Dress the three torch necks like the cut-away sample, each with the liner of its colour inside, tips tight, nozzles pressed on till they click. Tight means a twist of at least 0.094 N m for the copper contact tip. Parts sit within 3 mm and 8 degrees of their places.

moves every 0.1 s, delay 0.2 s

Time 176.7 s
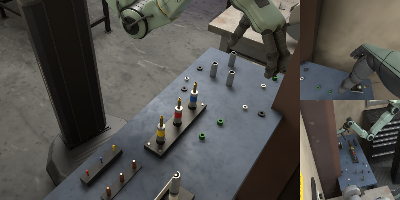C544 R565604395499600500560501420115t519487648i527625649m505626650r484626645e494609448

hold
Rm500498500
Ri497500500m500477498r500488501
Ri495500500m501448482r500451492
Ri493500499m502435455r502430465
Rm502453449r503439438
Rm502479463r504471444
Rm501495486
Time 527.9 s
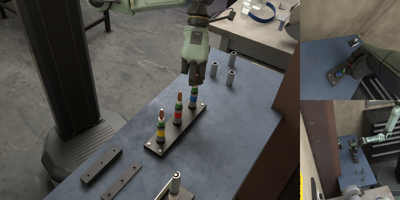C544 R539652429500600501486501401008t521542648i531567649m508571649r487550568e461607487

R498501500500464500500t499500500i501500500
R499501500500466500500t500501500i500499500r500500501
R499502501501467500500
R499503501501468500500i499500500
R499502500501469500500
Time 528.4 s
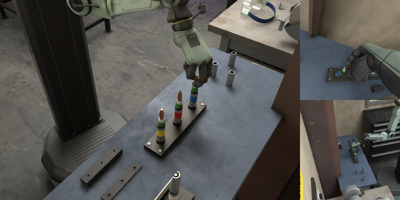C544 R538652429499600500551500414011t520541648i531570649m508572649r487550568e444613489

R498502500501469500500
R499501500501469500500
R499501500501468500500
R499502500501468500500
R499502499501468500500i500498499
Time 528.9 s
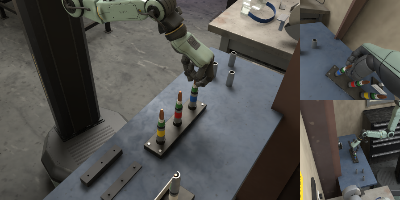C544 R538652428499600499590501457011t520542648i531571649m508572649r487550569e441613487

R499501499501468500500
R499501500501466500500i500497499
R499501500501463500500
R500501499501461501500
R500500499501459501500
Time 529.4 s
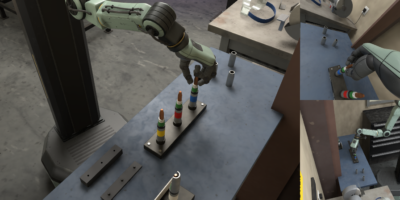C544 R538653428500600498598501518011t520542648i531570649m508572649r487550569e446610478

R500500499501457501500i500498500
R500499499501456501500
R501499500502455501500
R501499500502456501500
R501499501501457501500i499499500
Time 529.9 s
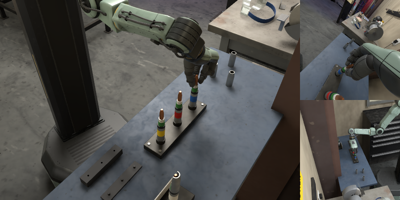C544 R538653427500600498557502582010t520542648i532569649m508572649r487551569e461600461

R500499501501459500500t499499501m500499501r500498511
R500498502501466500500t499502501i499502501m500501500
R500498502501476501500
R500498501500487501500t500504500m500501500
Rt500505500
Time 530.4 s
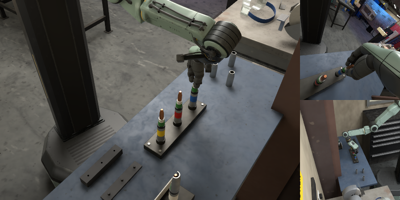C544 R539653427501600499489501599010t519542649i530569650m508573650r487548578e480583452

Rt500505500
Rt500504500
Rt500503499i500498499m500498499
R500500501501503500500t501507497i500495498m500496498r500500497
R500500501500517500500t501511496i499494498m500494498r500500496
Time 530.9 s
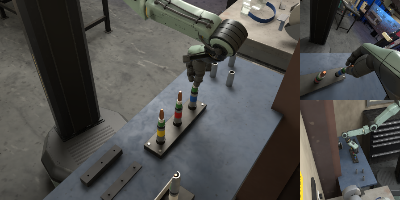C544 R538653427501600499482501598007t519546649i530570650m508573650r487549580e483580451

R499500501500533500500t501509497i500497499m500497499
R498499501500541500500t500509497i499496499m500498499r500500497
R498500501500543500500t501510496m500497499r500500497
R498500501500543499500t502511496i499496499r500500497
R499500501500543499500r500501497
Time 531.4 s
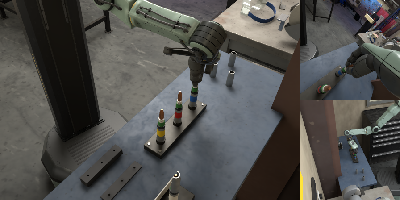C544 R538653427499600499532502595002t519548648i530567649m508571649r487549575e473590454

R499500501500543499500i499495498m499495498r500501497
R500500501500543499500t502511496r500501497
R500500501500541499500r500501497
R500499501499539499500
R501499500499537500500
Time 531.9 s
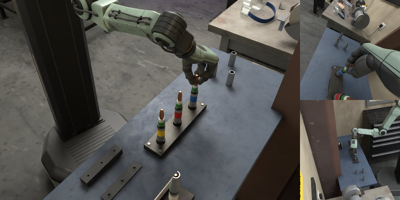C544 R537653428499600500591501542001t519548648i530567649m507570649r487550570e454606468

R501499500500534500500r500501498
R501499500499533499500
R501499500499532499500
R500499499499531500500
R501500499500531500500
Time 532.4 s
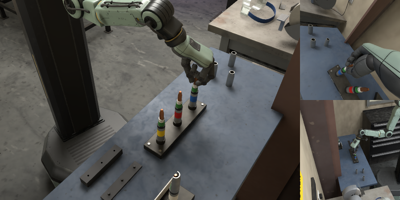C544 R538653429499600500597501476001t520548648i531567649m507569649r487551567e443612483

R501500499500530500500
R500500499499530500500
R500500499499531501500
R500500498500531501500
R500500498500532501500
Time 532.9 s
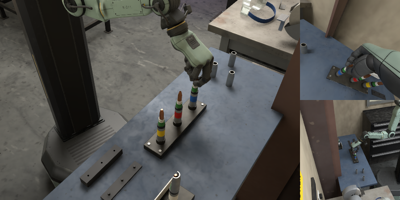C544 R538653429500600500568500426001t520548648i531567649m507569648r487551567e440614489

R500500498500533501500
R500500498500534501500i499494498m501498499
R500500498500537501500
R499501498500539501500
R499500498501540501500
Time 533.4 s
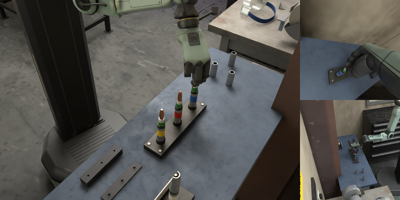C544 R539653429501600500512500401001t520547648i531566649m508568648r487551567e450611489

R499500498501541502500
R499500498501540502500t500509497i499497499m500499500
R499500498501533502500t500503499i500499500
R498500498501521501500t501500500i500501500m500501500
R497500499501496501500t501500500
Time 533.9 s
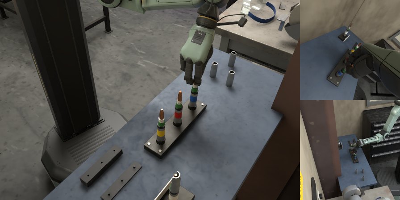C544 R540653429501600500441501419002t519547648i531566649m508569648r487551567e470603484

R497501500501471501500t501500500i500502500
R497501501501460501500t501500499i500502500m500501500
R497501501501458501500t501499499i500503500m500503500
R497501501500459501500i500502500
R497501500500461500500m500501500
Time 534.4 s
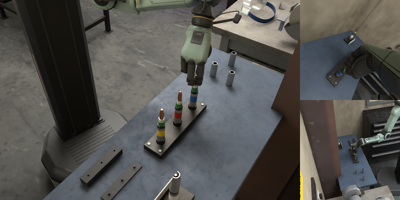C544 R539652429500600501470501404007t520543648i531568649m508570648r487551567e465605486

R498502501500462500500t499501500m500499500
R498502501500464500500m500498500
R498501500501466500500m500498500
R498501499501468500500r500500501
R498501499500469500500
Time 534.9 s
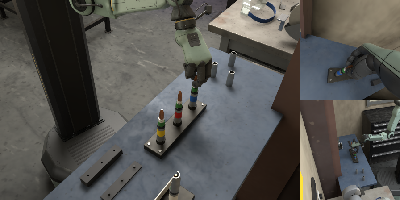C544 R538652429499600500540500408008t520543648i531569649m508571648r487551567e447612489

R499501500500469500500t501500500
R499502500501469500500
R498502500501469500500t501500500
R499501500501469500500t499500500
R499501500501468500500t499500500
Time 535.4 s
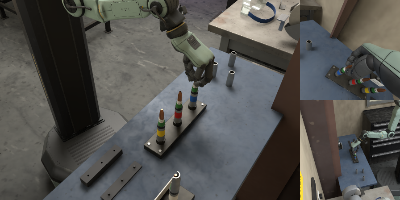C544 R538652428499600499584501446008t520543648i531570649m508570648r487551568e441613488

R499501500501468500500
R499501500501468500500
R499501500502466500500i500498500
R499501499502463500500
R500500499501461500500i500499500
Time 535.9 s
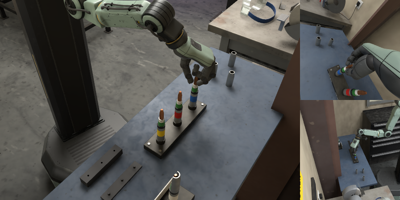C544 R538653428499600498600501503008t520543648i531570649m508570648r487551568e444612481

R500500499501459501500
R500500500501457501500
R500500499501456501500
R500499499501456501500
R500499500501457500500
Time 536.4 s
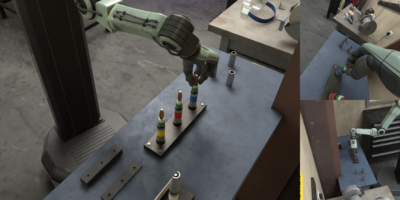C544 R538653427500600498571501571008t520543648i531569649m508570648r487551568e457603465

R500499501501457500500
R500499500501459501500t500499501i499502501m500503502r500497512
R500498500500467501500t500503501
R500498500500476501500m500502501
R500499501500487501500t500506500i500501500
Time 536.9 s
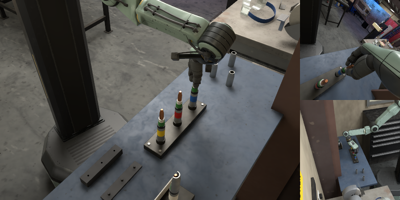C544 R538653427501600499499501600010t519542649i531570650m508572650r487549574e477585452

Rt500506500
Rt500504498i500498499m500498499
R500499500500500500500t501509496i500495498m500495498r500500497
R500500501t501513494i499493498m499493497r500500496
R500500501500502500500t501510496i499496499m499495498
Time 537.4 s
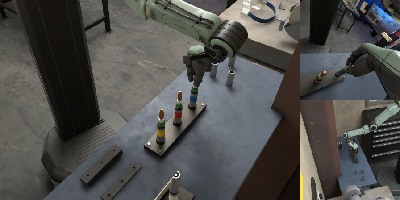C544 R538653427500600499482501598006t519546649i530571649m508572650r487548580e483579451

R499499501500516500500r500500496
R499499501500532500500t501511497i500498500m500496499
R499500501500540499500t500512496i500497499m500496498r500500497
R499500501500542499500r500501497
R499500501500542499500i499496498m500495498r500501497
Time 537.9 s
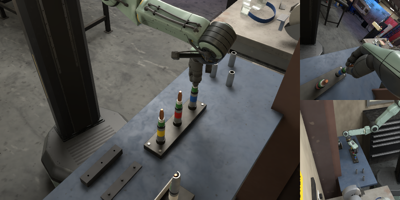C544 R538653427500600499514501599002t520548648i530567649m508570649r487548574e477585452

R499500501500542500500r500501497
R500500501500543499500
R500500501500543499500r500501498
R500500501500541499500
R501500500499539500500
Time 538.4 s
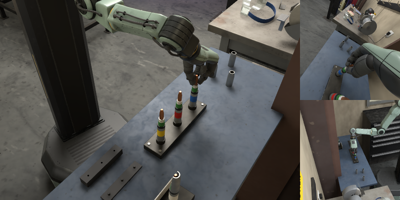C544 R537653428499600500581501558001t520549648i530567648m508570649r487550570e458603464

R501500500499537500500i499496499r500502499
R501500500499535499500
R501500499500534499500
R501499499500532500500t499510496
R501499499499531500500
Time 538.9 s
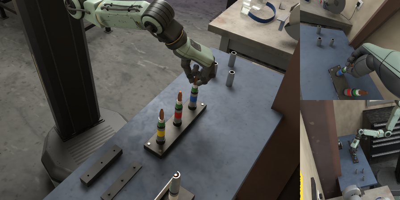C544 R537653429499600500600501490000t520549648i530567649m508570649r487552568e444611480

R501500498499530500500
R501499498499530500500
R500500498499531501500
R500500498500531501500
R500500498500530501500
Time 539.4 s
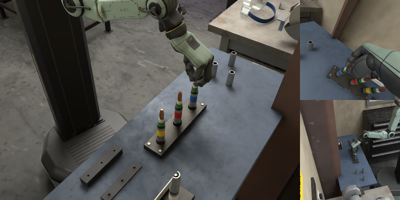C544 R538653429500600501577500437001t520548648i530567649m508569649r487552568e440614488

R500500498499532501500
R500499498499533501500
R500499498500534501500
R499500498501536502500t498511497m500497499
R499500498500539502500
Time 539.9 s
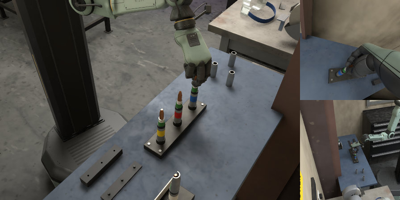C544 R539653430501600501528500404001t520548648i530566649m508569649r487552568e446612490

R499500498500541502500
R499500498501541502500
R498500498501541502500t500510497m500497499
R498500498501535502500t500504499i500499500m500499500
R497500498501526502500t501500500i500501500m500500499
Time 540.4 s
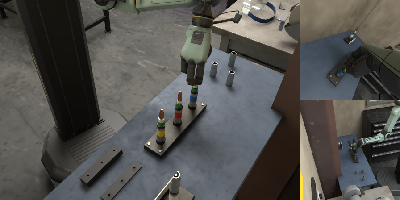C544 R540653429502600501455501411001t519547649i530566648m508569649r487552568e465605486

R497500500501515502500t500499500m500501500
R498500501501504502500i500502500
R499500501501486501500t500500499m500502500
R498500501500469501500t500499499i500503500m500503500
R497500502500461500500t500498499i500503500m500503500
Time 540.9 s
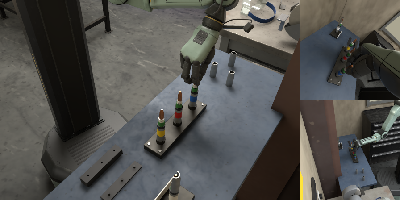C544 R540652429501600501431501428006t519544649i530568649m508570649r487552568e477598481

R497500502500458500500t500498500m500501500
R498501501500458500500
R498501500500460500500m500498500
R499501500500462500500
R499500499500464500500r500499501
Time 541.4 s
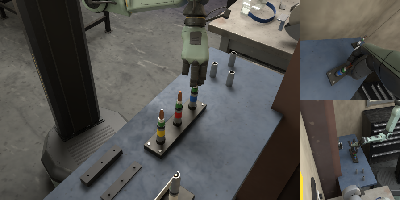C544 R539652429499600501498501400011t519542648i530571649m508573649r487552568e457609488

R499500500500466499500t501498500i500501500m500501500r500498505
R498500500500467499500i500501501r500499506
R498500500500468499500m500501501r500499506
R499500499500468499500t500499500i500501501r500499506
R499501499500469500500t500499500r500498505
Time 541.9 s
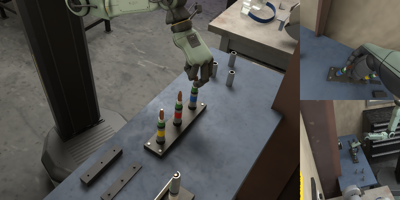C544 R538652429499600500559501420013t519540649i530572649m508572649r487551573e443613489

R499501499500469500500r500498504
R500500499501469500500
R500500499501469500500
R499501499501469500500
R499501499501468500500
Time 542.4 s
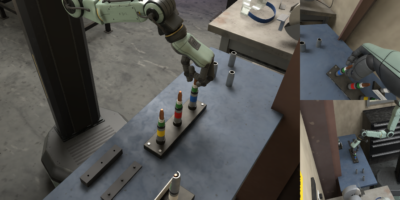C544 R538652429499600500594501466014t519539649i530572650m508573650r487548579e441613486

R500500499501466500500
R501500499501464500500
R500500499501463500500
R500500498501460500500
R500500499500458501500
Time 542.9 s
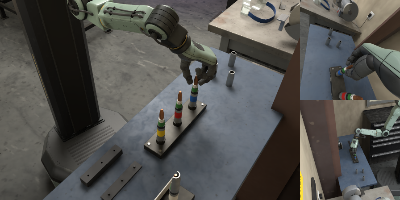C544 R538653428500600499595501530014t519539649i530573650m508573650r487548579e448609475

R501499499500457501500
R501499499501456501500
R501499499501456501500
R501499500501458501500
R501499501500459501500t500501500i500499500m500499500
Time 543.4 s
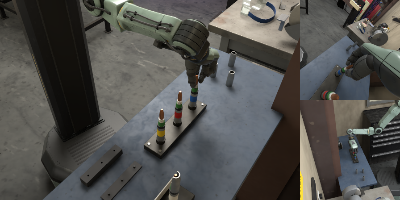C544 R538653427501600499545501589014t519539649i530573650m508573650r487548579e465597459

R501498501500465501500t500504500i500496500m500495500
R501498501500474501500t500505500i500495500
R500499501500485501500i500495500m500494500
Rt500504500i500495500m500494500
Rt500499500i501500500m500494500
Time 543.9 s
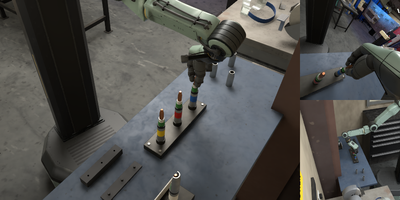C544 R539653427501600500484501599007t519543649i530569650m508568650r487548579e482581451

Rt501504499i500498499m500498499
R500500499500501500500t501510497i499496498m500497497r500501497
R500500499500514500500t502515495i498493498m500495496r500500496
R499500499500531500500t501510497i499496499m500496497
R498499500500540500500t501509497i499494498m500495498r500500497
R498499500500543500500t501510497r500500497
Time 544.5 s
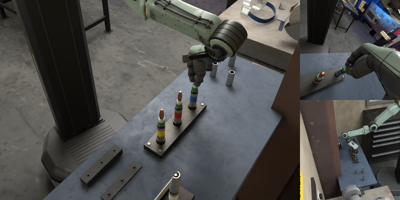C544 R539653427500600499490501600001t520546648i531567650m508565650r487549577e482581451

R498500500500544500500t502511496i498493497m499494497r500500497
R498500501500543499500t502512496r500501497
R498500501500543499500r500501497
R498499501500543499500i499493497m500496498r500501497
R499499502499541499500
